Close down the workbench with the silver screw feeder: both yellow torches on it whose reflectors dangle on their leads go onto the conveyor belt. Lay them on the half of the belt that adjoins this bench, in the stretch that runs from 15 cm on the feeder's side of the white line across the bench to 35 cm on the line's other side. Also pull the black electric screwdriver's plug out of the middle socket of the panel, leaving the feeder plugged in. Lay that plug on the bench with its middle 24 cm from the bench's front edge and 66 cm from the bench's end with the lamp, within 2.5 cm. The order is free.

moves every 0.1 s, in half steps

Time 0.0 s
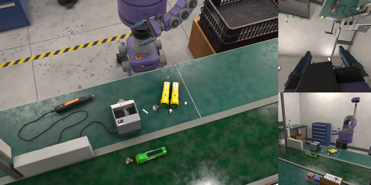C559 R495773506412506453546536419094e575725565

R499498502
R497498503 B503502500
B509507500
B518513500
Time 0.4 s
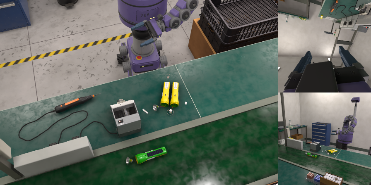C559 R496774504412507452547535419094e577725563

B527520500
B535526500
B542530500
B548534500
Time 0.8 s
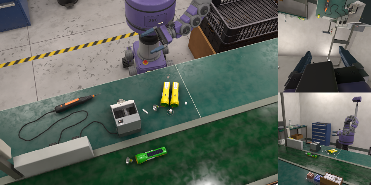C559 R511774490412506452547536419094e590725551

B552536500
B554538500
B554538500
B553538500
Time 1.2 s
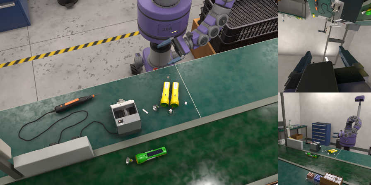C559 R533774471412506453546536419094e610725532

B550536500
B546533500
B540528500
B534523500
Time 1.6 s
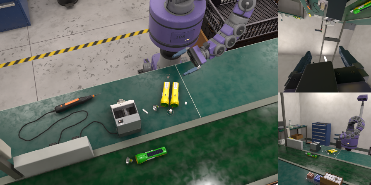C559 R550774455412506453546536419094e628725515

B525518500
B516512500
B507505500
hold
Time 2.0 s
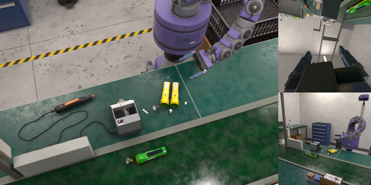C559 R555774450412506453546536419094e635725509

hold
hold
hold
hold
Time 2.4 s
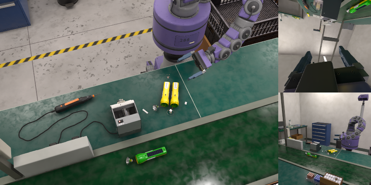C559 R554774450412506453546536419094e635725509

hold
hold
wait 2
R497500503
R486508510501504494500
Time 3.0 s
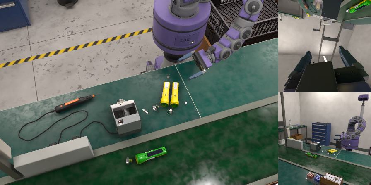C559 R555774450412506453546536419094e635725509

R466524520500514484500
R447544535498524474500
R434568551495534462500
R430586570492544450500
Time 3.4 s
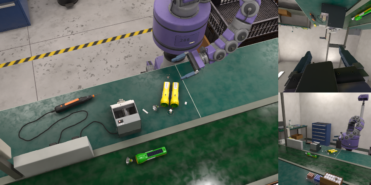C559 R545784457408522467538526411094e629722501

R436598583488552441500
R454606591480560435500
R478608589473570430500
R504604577464578428500
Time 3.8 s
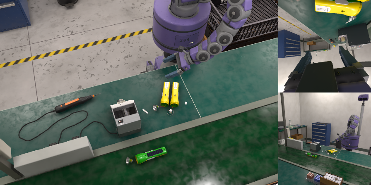C559 R535807476420560500502502400094e610716488

R526594556459584430500
R540576530453588433500
R543556500448590438500
R537534473448590445500
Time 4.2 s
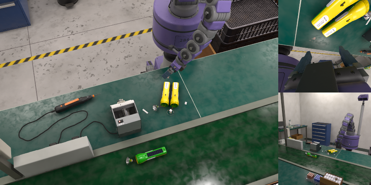C559 R542825483462592510438483423094e582709479

R525514449447588451500
R508498437449584459500
R489486437453576468500
R476480442459566475500
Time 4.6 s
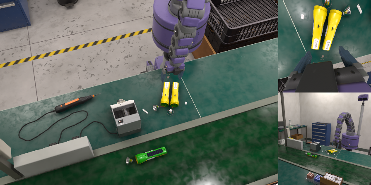C559 R544826471491599487402489481094e556705481

R470478454467554481500
R473480465476540485500e432494518
R480484478484526492500e452496515
R489490490491514496500e477498508
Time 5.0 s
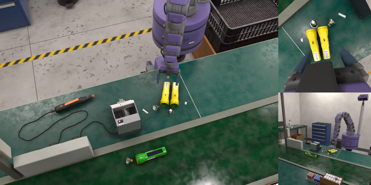C559 R539822463495596471401499514094e542703485

hold
hold
hold
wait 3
R503494503
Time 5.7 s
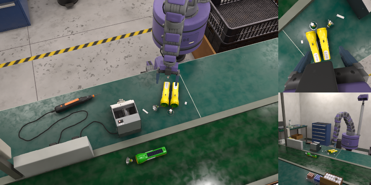C559 R538822462495595470401500516094e541703485

hold
hold
hold
R500510500500500500460
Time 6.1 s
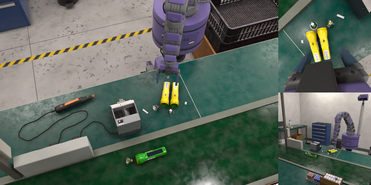C559 R538822463495595470401500516094e542702485

R500524500500500500460
R500530500500500500460
R500526502498500500466
R500524500
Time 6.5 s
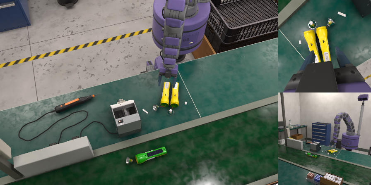C559 R538828462495595470401500516064e541709482

R500526500
R500530502
R500530502
R500528500
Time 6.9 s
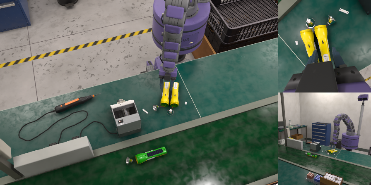C559 R538835462495595470401500516048e540716479

R501528496
R501530496
R501532494
R499530494
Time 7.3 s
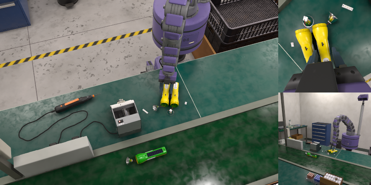C559 R538842460495595470401500516048e540723476

R499526494
R500516498
hold
hold
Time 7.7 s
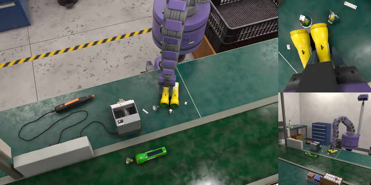C559 R538846459495595469401500516048e539727474

R503496503500498500460
R502498501500498500460
R500498502500500500460
R500498502500500500463
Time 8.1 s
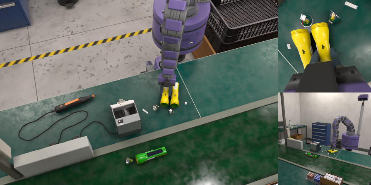C559 R538846459496595469401500515037e539727474

R500494502
R500476500
R499454496
R501438496
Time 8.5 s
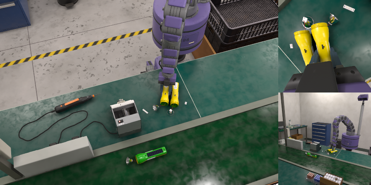C559 R538842459496595469401500515036e539722476

R502432491
R502428489
R504428491
R504438493
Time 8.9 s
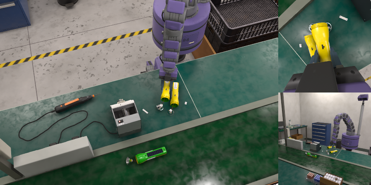C559 R538827457495595469401500515036e541708481

R505454495
R503474497
R502490500
hold
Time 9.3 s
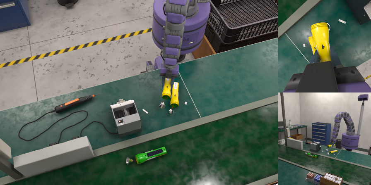C559 R539821457496595469401500515036e542702483

hold
hold
hold
hold
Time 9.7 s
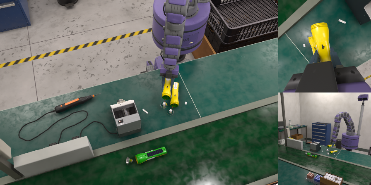C559 R539821457496595469401500515036e542702483

hold
hold
hold
hold
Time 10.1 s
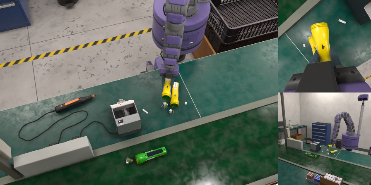C559 R539821457496595469401500515036e542702483

hold
hold
hold
hold
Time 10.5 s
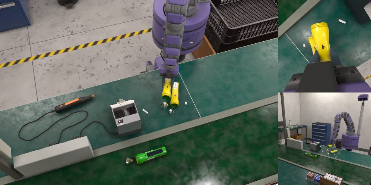C559 R539821457496595469401500515036e542702483

hold
hold
hold
R516494480500504500500
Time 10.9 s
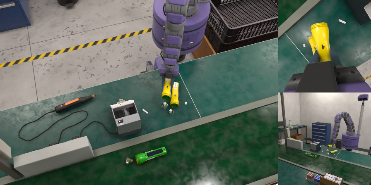C559 R539821457496595469401500515036e542702483

R534494453500508500500
R549494431499512502500
R558492423499514502500
R564488413498514500500
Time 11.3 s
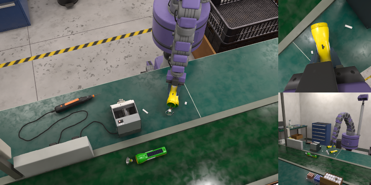C559 R548821442492595470403499523036e557703476

R565490412498516500500
R563492411498518499500
R563492409498518499500
R561492411498520499500
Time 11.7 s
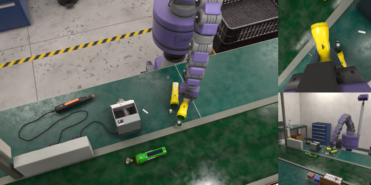C559 R560820425489595471406499534036e575707468

R563496417498522499500
R559500418498526499500e523546466
R558498416498530499500e508542449
R554500415496534499500e512546439
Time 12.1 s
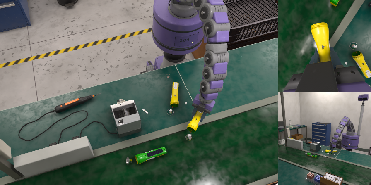C559 R576820404483595475415499553036e584716461

R548498419496536499500e519552442
R543512428496534501500e524572447
R535534440497530503500e531592456
R523556468497520503500e532588472
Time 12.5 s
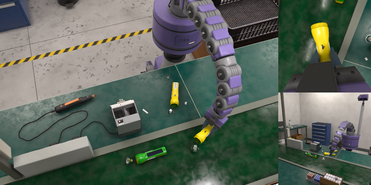C559 R586823388477595479431500573036e589731450

R514568497
R515564519498502500500
R521554530
R521540528
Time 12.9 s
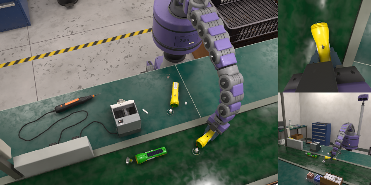C559 R591837390476595479434500575036e594742449

R517530519
R511524512
R506522509
R503514505
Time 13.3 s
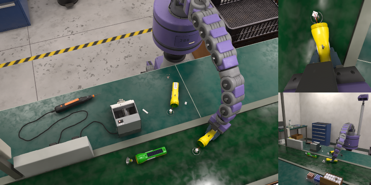C559 R594844393476595479434500575036e597746450

hold
R499500502
hold
hold
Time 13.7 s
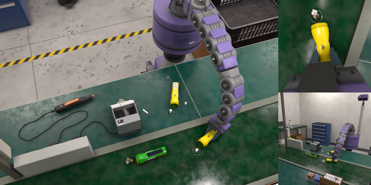C559 R595845393476595479434500575036e597747450

hold
hold
hold
hold
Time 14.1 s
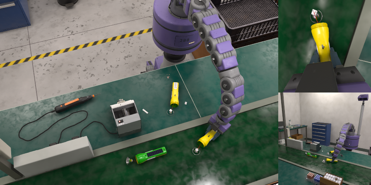C559 R595845393476595479434500575036e597747450

hold
R499500502499500502521
hold
hold
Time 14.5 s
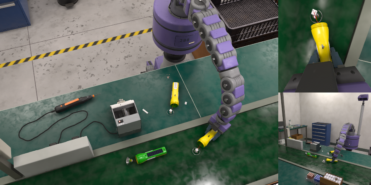C559 R595845393475595479434500575046e597747450

hold
hold
hold
R500492502
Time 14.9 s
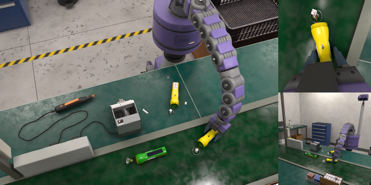C559 R595845393475594478434500575057e597747450

R506468509
R510440518500498498500
R504424534500492498500
R488426552502486500500
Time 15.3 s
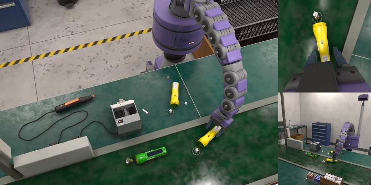C559 R596835397476594477432501573057e599735453

R469446569502478500500e484422543
R450470582502470500500e476442553
R431486590504468501500e479454550
R429490591504468501500
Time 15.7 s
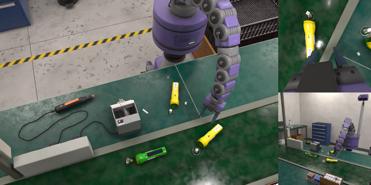C559 R587828413481594473419500558057e596720465

R430492587502470500500
R431492588502472500500
R432498592502474501500
R432500592502474501500
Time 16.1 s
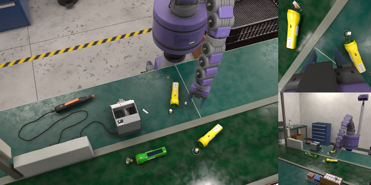C559 R573827432488595470408501539057e586712471

R432502594502476501500
R435502591502476501500
R438502587502478500500
R443504581502480500500
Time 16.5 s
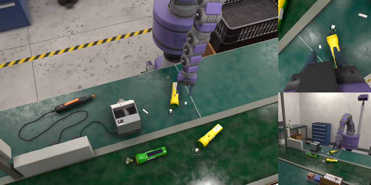C559 R559828451493595469402500522057e573710477

R456504566502484500500
R471500544502488500500
R483500525
hold
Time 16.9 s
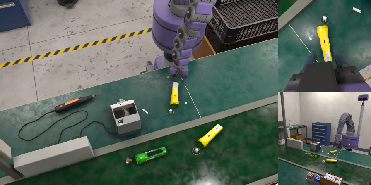C559 R552829462496595469401500513057e566710480

Re477498499
hold
hold
hold
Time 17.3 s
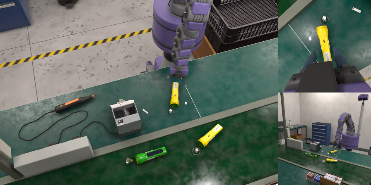C559 R552829461496595470401500513057e563710479

R498520499
R495542497498498500500
R497546497
R497538497500500500500
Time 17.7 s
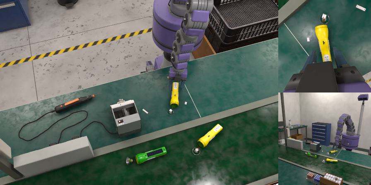C559 R552836460496595469401500512057e564718476

R497534497
R497534497
R499530496
R499526494
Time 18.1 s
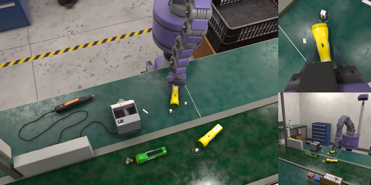C559 R551844459496595470401500512057e563726473

R499516496
hold
hold
R502496501500500500460
